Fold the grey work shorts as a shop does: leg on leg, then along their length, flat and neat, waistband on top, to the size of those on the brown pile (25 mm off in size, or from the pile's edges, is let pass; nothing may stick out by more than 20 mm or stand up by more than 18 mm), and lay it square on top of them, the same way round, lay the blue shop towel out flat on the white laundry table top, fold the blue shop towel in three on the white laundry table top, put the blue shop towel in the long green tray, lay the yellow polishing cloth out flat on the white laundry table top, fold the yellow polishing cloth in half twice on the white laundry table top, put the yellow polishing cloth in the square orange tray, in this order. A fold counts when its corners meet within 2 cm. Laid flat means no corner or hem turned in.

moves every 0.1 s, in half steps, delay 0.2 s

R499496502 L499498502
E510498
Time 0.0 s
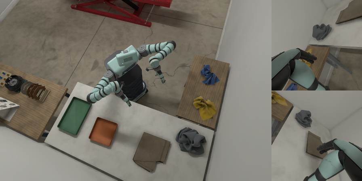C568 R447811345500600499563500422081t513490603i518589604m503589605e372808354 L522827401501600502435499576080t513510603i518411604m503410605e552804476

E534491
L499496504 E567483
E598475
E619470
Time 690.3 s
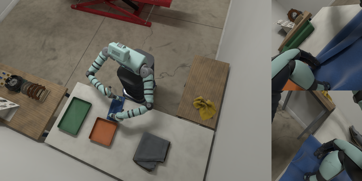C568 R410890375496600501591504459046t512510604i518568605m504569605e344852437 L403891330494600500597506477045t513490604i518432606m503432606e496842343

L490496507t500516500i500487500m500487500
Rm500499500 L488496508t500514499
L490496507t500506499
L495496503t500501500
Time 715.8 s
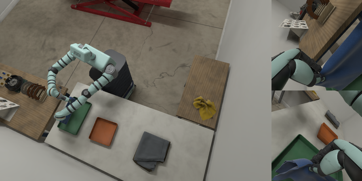C568 R295857364500600499587500450000t511530605i518540605m503543607e253830441 L280856320494598483597502477000t512472605i518461604m503460605e356816369

L509496506
L509496506
R504498502
hold
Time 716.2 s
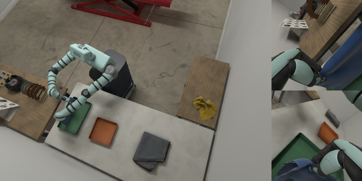C568 R294858364500600499587500450000t511530605i518540605m503543607e253831441 L280856320494598483597502478000t512472605i518461604m503460605e356816369

hold
hold
hold
hold
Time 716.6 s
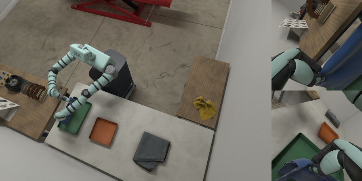C568 R295859363500600499587500450000t511530605i518540605m503543607e253831441 L280856320494598483597502478000t512472605i518461604m503460605e356816368

R503498505 L507498503495498503500e538516463
R504500507 L513510509492496503500
R510504505t506536481 L523528514493494504500
R512510504 L522530512493494507500
R513516501 L519530507494496506500t506463481
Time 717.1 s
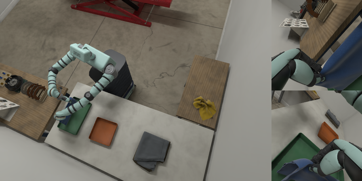C568 R295859364500600499587500450000t511530605i518540605m503543607e253831441 L280857320494598479598502479000t512472605i518461604m503460605e365819361

R513522499 L516530502
R517526496 L518530498501502502500
R520528494501500502500 L521528496502502503500m502512493
R523530492 L523526495
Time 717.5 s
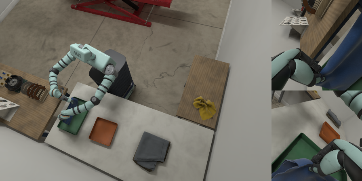C568 R298863364500600499587500450000t511529605i518540605m503543607e254834441 L284865321491596475598505483000t512472605i518461604m503460605e376824354

R525532491 L525526494499500503500
R523530492501500502500 L523526495499502503500
R522526493 L523526495502502503500
R523522492499500503500 L525524494504502502500
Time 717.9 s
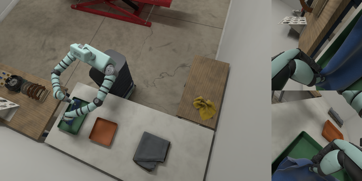C568 R302870362499600500587501450000t511529605i518540605m503543607e257837438 L288872319489596476598507482000t512472605i518461604m503460605e381829352

R523522492500500504500 L526522493504502502500
R525520494 L527520494504502502500
R525520494501500502500 L527522494504502502500
R523520492500500504500 L527522494502504503500
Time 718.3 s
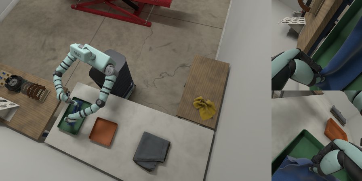C568 R307877359497600501587503450000t511529605i518540605m503543607e261840435 L293878317486597478598509480000t512472605i518461604m503460605e385833351

R522520493502500506500 L525520494503504505500
R522518493503502505500 L523518495503504505500
R523516495502500506500 L521516499502506503500
R517510496500500504500 L516510499502504503500
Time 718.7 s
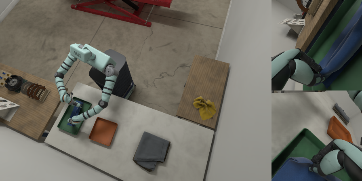C568 R312882357494600503587507450000t511529605i518540605m503543607e265841432 L299884315483597481597512478000t512472605i518461604m503460605e390838350

R511506498501500502500 L511504498502502503500
hold
hold
hold
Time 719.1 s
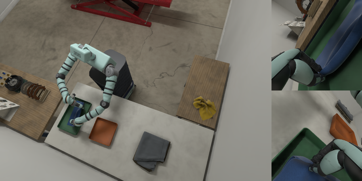C568 R316885356491600504586510450000t511530605i518540605m503543607e268842429 L302887313480597484596516476000t512472605i518461604m503460605e392841350

hold
hold
L502496503
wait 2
R503506501500500504500 L503502501499502503500
R504512500503500508500 L506508498500502507500
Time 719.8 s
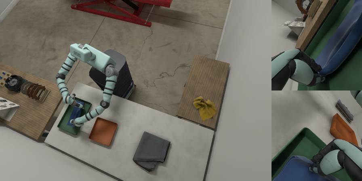C568 R316885355491600504586510450000t511530605i518540605m503543607e268842429 L302887313480597484596516475000t512472605i518461605m503460605e392841350

R504508500 L504506500
R501500502 L503500501
hold
hold
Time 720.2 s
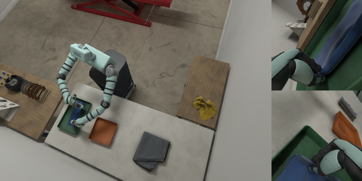C568 R316888355488599506586514451000t511530605i518540605m503543607e270842427 L303889312477596484595519475000t512472605i518461604m503460605e393843351

hold
R506496501499500498500t506534483i497479488m501486492 L506496501499500498500t505464482i496521487m502511493
R509496499498500497500t504522490i499490494m500495495 L509496499500500496500t503477491i498509495m501502497
R509496499498500497500t502503498i500507500m500507498 L511496498500498496500t502495498i500492500m500490499
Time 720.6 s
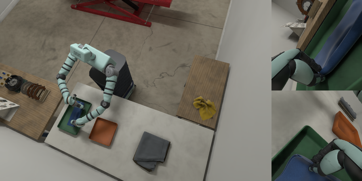C568 R316887355488599506586513451000t511530605i518540605m503543607e270842428 L303889312477596484595518475000t512472605i518461604m503460605e393843351

R510498501498500497500t502493500i501514500m500513499 L510496501t501505500i500484502m500486500
Rt503491501i503514500m501512500 L507496503499500498500t500507500i498484501m501486500
Rt502491501 Lt500508500i498488499
Rt500496500i500504500m500502500 Lt500503500i498496499m500497500
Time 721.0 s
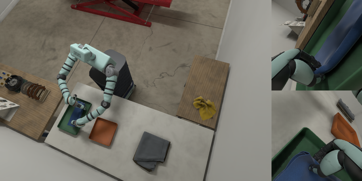C568 R318888354490599504586511450010t512528604i517550605m503552605e271843427 L305889312480596483596516475010t513472604i519450606m503449605e394843350

Rt500499500i500500501 Li499500500
Ri500499500 Lm500501500
R501496502499500498500t500501500 L502496503499500498500
R504494502498500497500 L506494501500500496500
R507490503496500493500 L507490500498498494500
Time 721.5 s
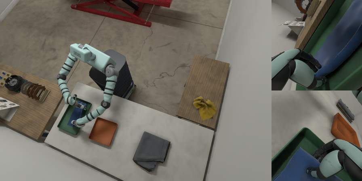C568 R318887354490599504586510450021t513522604i518556606m503556605e271843427 L305889311480597483596516475021t513477604i518444605m503444605e394842350

R506486501496500491500 L507484500499498491500e492478495
R506480501496500491500 L507478503498498489500
R506470501 L502470503496498491500
R505464504498500497500 L502462503497498492500
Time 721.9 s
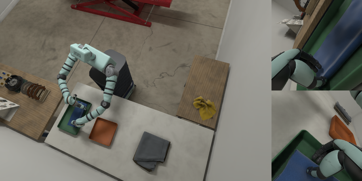C568 R319886354495600502587505450020t513523604i518556605m503556605e270844428 L306887311485597482596511476020t513477604i518444605m504444605e394840349

R505460508498500497500 L504458507498498494500
R504458509498500497500 L504456507498498494500
R500462507 L504462507
R499472506 L503472508501500497500
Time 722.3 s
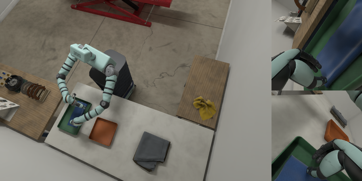C568 R321879354499600500587501450020t513523604i518556605m503556605e268842428 L307880311491598480597505477020t513477604i518444605m504444605e394834348

R498486504
L501494502
hold
hold
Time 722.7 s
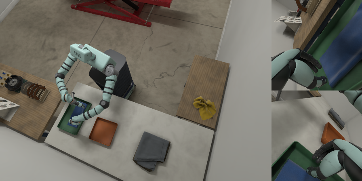C568 R320874355499600499587500450020t513523604i518556605m503556605e267840429 L307875312493598480597502478020t513477604i518444605m504444605e395830347

R499478503499502498500t500496500i500504500m500504500 L510476508500498500500t500504500i500496500m500496500
R497458502498506497500t500490500i500510500m500510500 L520456513501494502500t500510500i500490500m500490500
R494442506498508497500t500488500i500512500m500512500 L534442516505488504500t500512500i500488500m500488500
R490434511498510497500 L542434518506486506500
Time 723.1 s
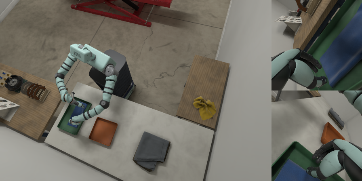C568 R320872355500600499586500449022t513522604i518557605m503557605e267839429 L308873312493598480598502478022t513478604i518443605m504443605e396829347

R487434513498512497500 L544434517506486506500
R484440515498510497500 L541440516508486505500
R478450517497510495500t500499500 L540448517508486505500e547468503
R473460520497512495500 L540456522506486506500
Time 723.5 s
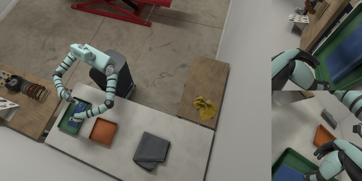C568 R318859357502600497582496443044t513511604i518568605m503568605e263834431 L317860315492598483599506488045t513489604i518432605m504432605e409822345

R470466524498514497500 L541462523505486504500
R468468528496514498500 L541464523505484504500
R461468532496514498500 L540466524505484504500
R454468536498514497500 L540470524505486504500
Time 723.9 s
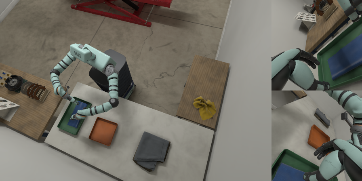C568 R313850361505600494576493436046t513510604i518568605m503568605e258831436 L326851319490598486599510500045t513490604i518432605m504431605e421816346

R448468541498512497500 L541470526505486504500
R445470545498512497500 L541470526506484506500
R439472549498514497500 L539474527506484506500
R434474552498514497500 L538478530505486504500
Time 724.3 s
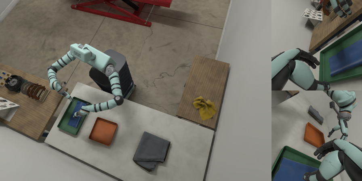C568 R303843368506599491569489428046t513510604i518568605m503569605e250829446 L335844324488598487598514512046t513490604i518432605m504431605e433811349

R430476557498514497500 L537480531505486504500
R427480561499512498500 L535482532505486504500
R422486560499512498500 L534486530505486504500
R419490555498514497500 L534488530505486504500
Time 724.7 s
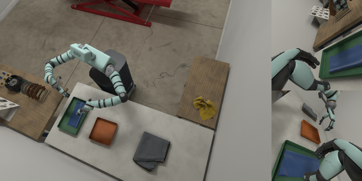C568 R288838380508599487560485421046t513510604i518568605m503569605e242829462 L343840330485598489595517525046t513490604i518432605m504431605e443806354

R433494543499510498500 L528492525502488503500
R450498530500506500500 L518496517501492502500
R472500516500504500500 L510498508503496501500
hold
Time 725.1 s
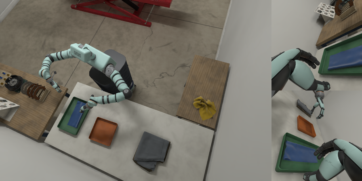C568 R272836392508598484552482417046t513510604i518568605m503569605e238828480 L350837336483598490591520535046t513490604i518432605m504431605e452803360

hold
hold
hold
hold
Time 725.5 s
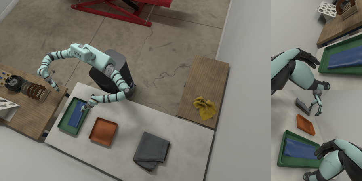C568 R269836394508598484551482416046t513510604i518568605m503569605e238828483 L351838337483598491591520537046t513490604i518432605m504431605e453803360

R501496502 B500503503
B498510510
B496521520
B494531531
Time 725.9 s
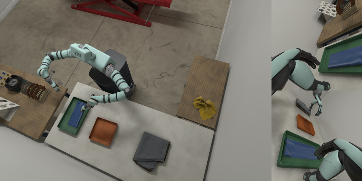C568 R270836393509598484551482416046t513510604i518568605m503569605e238828482 L352837337483598491591519538046t513490604i518432605m504431605e454803360

B491541541
B489549549
B488555555
B486560560
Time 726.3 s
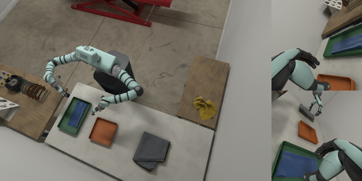C568 R294836376510598485560482422046t513510604i518568605m503569605e251827464 L382838329484598489586519547046t513490604i518432605m504431605e477803364

B485562563
B485562564
B486561562
B487558558
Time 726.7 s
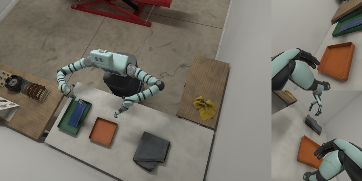C568 R340836354512598488574483435046t513510604i518568605m503569605e280827434 L435838324486598486576519562046t513490604i518432605m504431605e520803375

B488553553
B490546546
B492537537
B494527528
